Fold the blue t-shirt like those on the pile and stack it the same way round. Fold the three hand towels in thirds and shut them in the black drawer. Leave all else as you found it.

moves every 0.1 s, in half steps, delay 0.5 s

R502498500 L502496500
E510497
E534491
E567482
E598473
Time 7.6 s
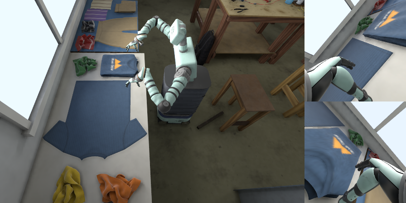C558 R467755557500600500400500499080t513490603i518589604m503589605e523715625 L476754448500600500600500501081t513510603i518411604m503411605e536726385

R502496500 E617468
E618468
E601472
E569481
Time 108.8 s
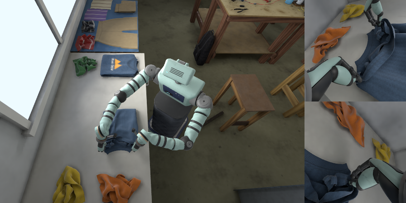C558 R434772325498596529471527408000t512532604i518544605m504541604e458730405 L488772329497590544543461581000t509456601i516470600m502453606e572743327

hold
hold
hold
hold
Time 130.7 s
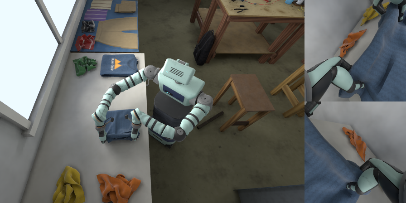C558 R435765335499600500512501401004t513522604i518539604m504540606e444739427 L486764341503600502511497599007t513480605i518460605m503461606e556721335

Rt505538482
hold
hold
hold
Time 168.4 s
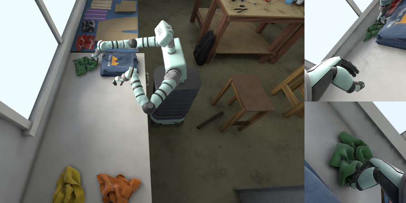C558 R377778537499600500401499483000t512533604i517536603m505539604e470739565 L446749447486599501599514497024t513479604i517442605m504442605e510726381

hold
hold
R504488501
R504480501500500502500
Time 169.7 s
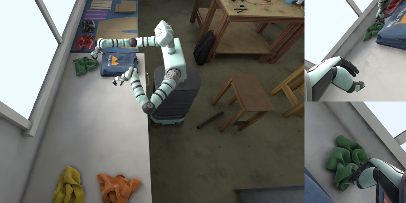C558 R377771537496600500402496483000t510539602i517534602m503539604e470738568 L446749447486599500599514497024t513479604i517442605m504442605e510726381

R506470503497500504500t507528483i498484490m502490494
R504472501t507527483m502490494
R504476501500500502500t506520489i499488493m502493496
R504486501t507526484i498485491m501490494
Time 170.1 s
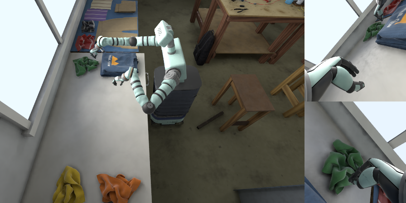C558 R377763537493600500402493483000t510540602i517536603m502540604e469736569 L446749447486599501599514497024t513479604i517442605m504442605e510726381

Rt507527483i498484490
hold
Rt505519490i499489494m500492496
Rt507526483i498484490m501489494
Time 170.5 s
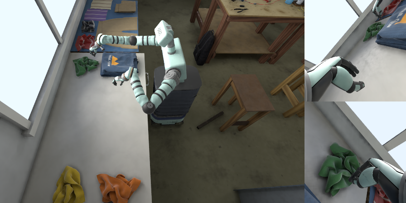C558 R377758537491600498402491483000t511540602i517535603m504541605e469735570 L446749447486599500599514497024t513479604i517442605m504442605e510726381

Rt506525484i498485491m500490494
R506498503500492502500t504511494i500497498m500500498
R510500503500486502500t503486502i501518504m499515501
R511502506500484500500t502474503i502525502m500519501
R511504506500482500500t502473503i501523502m500515501
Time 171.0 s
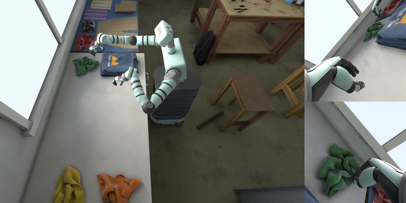C558 R377757537491600498402491483000t511541602i517535603m504541605e469735570 L446749447486599500599514497024t513479604i517442605m504442605e510726381

R510506503500480500500i499517500m501512500
R510510503500478500500
R509512505500478500500m500504500
R509512505498478500500
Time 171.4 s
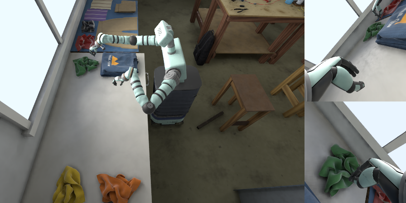C558 R378758537490599498403490477000t510538602i518542604m503549605e470736573 L446749447486599501599514497024t513479604i517442605m504442605e510726381

R508516503498478500500
R508518501500480500500
R508518501500482500500
R506520501500486500500
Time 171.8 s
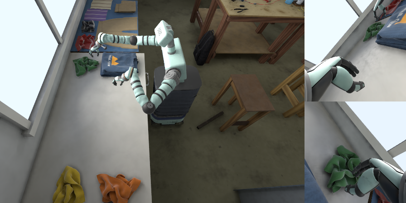C558 R379760538490599497407490463036t513515604i518564606m504564605e470738574 L446749447486599501599514497024t513479604i517442605m504442605e510726381

R506522501
R506524501
R504526501
R504528503
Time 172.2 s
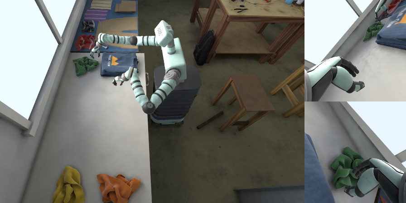C558 R380764538491599495416490447038t513514604i518565605m503565605e471740575 L446749447486599500599514497024t513479604i517442605m504442605e510726381

R506528501
R506522501
R504510501
R504500501
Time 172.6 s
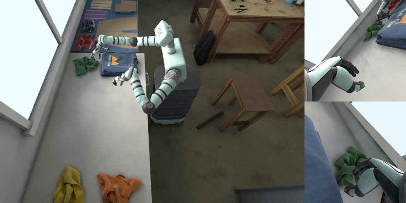C558 R381769539492599494418490444038t513514604i518565605m503565605e471742575 L446749447486599500599514497024t513479604i517442605m504442605e510726381

hold
hold
R504498501
R504500501
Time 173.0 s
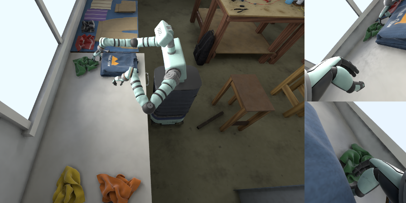C558 R381776539492599494418490444038t513514604i518565605m503565605e472745574 L446749447486599500599514497024t513479604i517442605m504442605e510726381

R504502501
R504502501
R502502500i500499500
R502502500
R504502501
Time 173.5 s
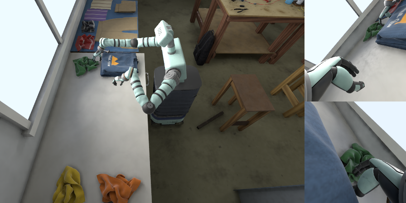C558 R381776539492599494418490444038t513514604i518565605m503565605e472745574 L446749447486599500599514497024t513479604i517442605m504442605e510726381

R504502501i501500500
R504504501
hold
hold
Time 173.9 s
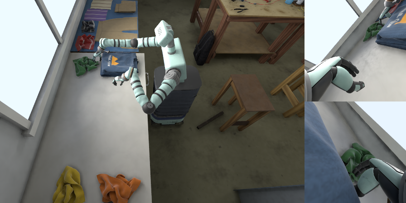C558 R381777539491599494418490444037t513514604i518564605m503565605e472745574 L446749447486599500599514497024t513479604i517442605m504442605e510726381

R504504501
hold
R504504501t501499501
Ri500501500
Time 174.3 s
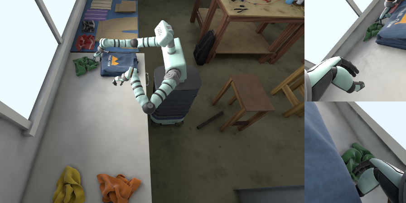C558 R381778539491599494418489444037t512515604i518564605m503565605e473745574 L446749447486599500599514497024t513479604i517442605m504442605e510726381

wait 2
Rt500502500i500500501m500499500
R506504501500500502500t500507499i500496500m500495500
R510504503497500504500i500495500
R511504506497500506500t500506500i500495500m500495500
R509502507497500506500t500504500i500495500m500495500
R509502507495500505500t500503500i500495500m500494500
R507502505495500505500t500503500i500494500m500494500
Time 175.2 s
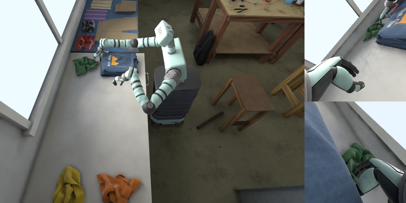C558 R381778539491599494418489444037t513515605i518564605m503564605e473746574 L447749447486599501599514497024t513479604i517442605m504442605e510726381

R507504505495500505500t500503500i500494500m500494499
R508504503495500507500t500503500i500494499m500494499
R508504503495500507500t500503500i500493499m500494499
R505504505497500506500t501503501i500494500m500495500
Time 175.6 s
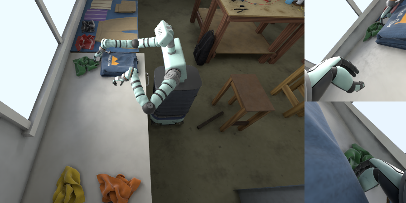C558 R382778539486599491419483444024t513523604i518561605m503559606e475749577 L446749446486599501599514497024t513479604i517442605m504442605e510726381

R505504505497500504500t501503500m500495500
R504504503t501504500i500494500m500494500
Rt500505500i500498499m500493499
Rm500497499
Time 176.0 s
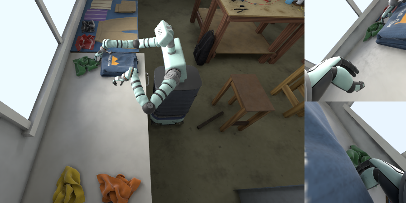C558 R382778539481597487420477445013t512528604i518556605m503553605e477752580 L446749447486599501599514497024t513479604i517442605m504442605e510726381

Rt500507499
Rt501507499i500497499m501495498
Rt502518493i499487496m501490496
Rt504530484i499479492m501486493
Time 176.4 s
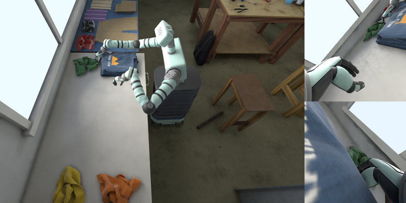C558 R383778540478597485420474445008t512530605i518553606m503550607e478754582 L447749447486599501599514497024t513479604i517442605m504442605e510726381

Rt506535478i499476489m501483491
hold
hold
R502504502m504484492
R502498500500500500500
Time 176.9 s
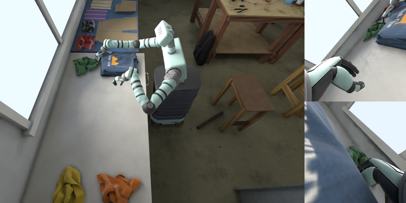C558 R383778540478597485420474445003t512534605i518550605m504550607e478754582 L447749447486599501599514497024t513479604i517442605m504442605e510726381

R500494502
R495488503
R495478503
R496470501
R496466499500502500500
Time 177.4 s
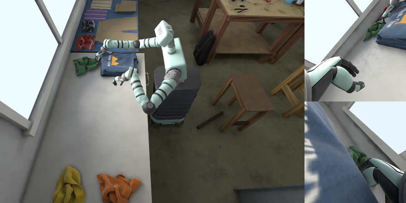C558 R383778540478597485420474445002t510534604i516549604m500549606e478754582 L447749447486599501599514497024t513479604i517442605m504442605e510726381

R496464499500504500500
R498464500500508500500
R498462498500510500500
R498462498500510500500
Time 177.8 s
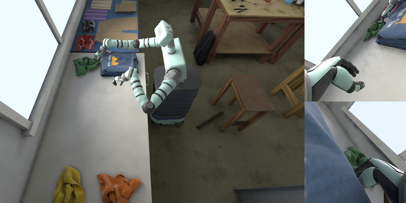C558 R382776540478597485420474445002t510535604i516549604m500549606e477753581 L446749447486599500599514497024t513479604i517442605m504442605e510726381

R500464500500510500500
R500466500502510500500
R500468500500510500500
R502472500500510500500
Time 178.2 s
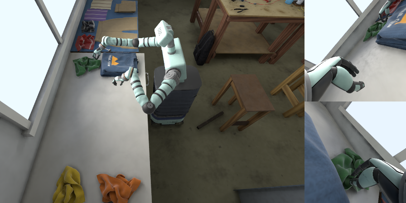C558 R380769540478597486419474448001t510535604i516549604m500549606e475749581 L446749447486599500599514497024t513479604i517442605m504442605e510726381

R502472500500508500500
R502480500500506500500
hold
R504496499
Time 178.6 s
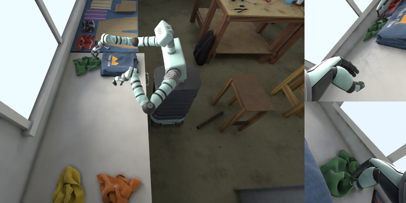C558 R379761539477597489414475455001t510535604i516549604m500549606e474745580 L446749447486599500599514497024t513479604i517442605m504442605e510726381

hold
hold
hold
R502478500499502504500
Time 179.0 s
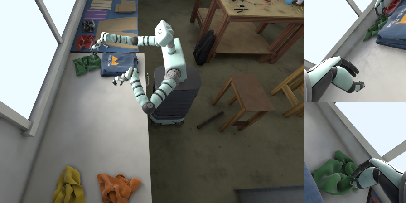C558 R379757540477597490412475460001t510535604i516548604m500549606e473743580 L446749447486599500599514497024t513479604i517442605m504442605e510726381

R500458500497504508500
R500450498497504510500
R500448498497506510500t508534480
R500446498497506510500
R502444498497506510500
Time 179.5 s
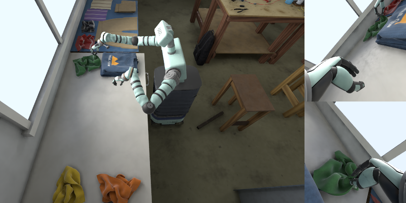C558 R379757539477597490412475460001t510535604i516548604m500549606e473744580 L446749447486599500599514497024t513479604i517442605m504442605e510726381

R502442498496506512500
R503442496494506511500
R503440496494506511500
R505438497496506512500
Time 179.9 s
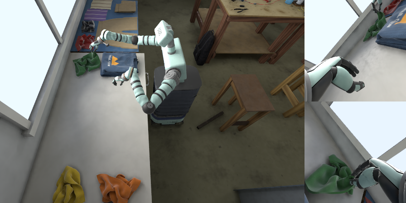C558 R378747539470595488413468463001t509535604i516548604m500549606e473741581 L446749447486599500599514497024t513479604i517442605m504442605e510726381

R505436495496506514500
R505434495496506514500
R505432497496506516500
R505432497495506517500
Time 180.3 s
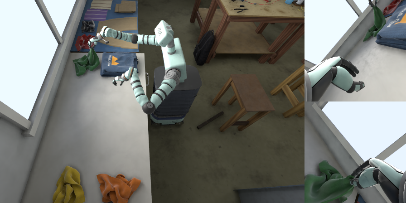C558 R378735538462592487414460468001t509535604i516548604m500549607e472738581 L446749447486599500599514497024t513479604i517442605m504442605e510726381

R505430497495506517500
R505430495495506517500
R505430493495506519500
R505430491495506519500
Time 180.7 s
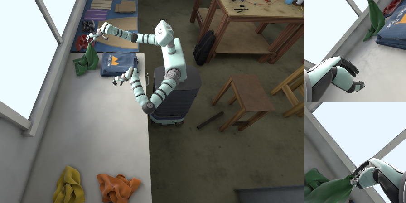C558 R378722537453587486417451474001t509535604i516548604m500550607e471734580 L446749447486599500599514497024t513479604i517442605m504442605e510726381

R507432491497506520500
R509432491497504520500
R510432489495504519500
R512432490495506519500
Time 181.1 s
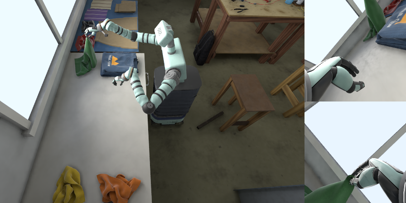C558 R378705536441579486423439480001t509535604i516548604m500550607e470729579 L446749447486599500599514497024t513479604i517442605m504442605e510726381

R509432491495506519500
R507432493495506519500
R507432493497506520500m505483491
R507432493497504522500
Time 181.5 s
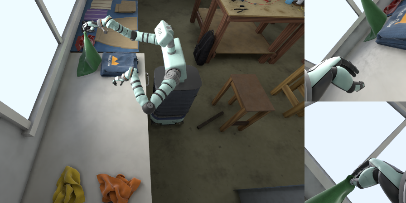C558 R378692534431571486431429484001t509535604i516548604m499550607e469725577 L446749447486599500599514497024t513479604i517442605m504442605e510726381

R507432493497504522500
R509432493497504520500
R509436493497502520500
R509438495497502520500e502472490
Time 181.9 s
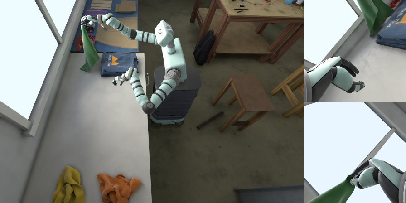C558 R379677531421560487441420490001t509535604i516548604m499550607e468721573 L446749447486599500599514497024t513479604i517442605m504442605e510726381

R511438494497504520500
R511438496497504520500
R511440494499502518500
R511442496499502518500
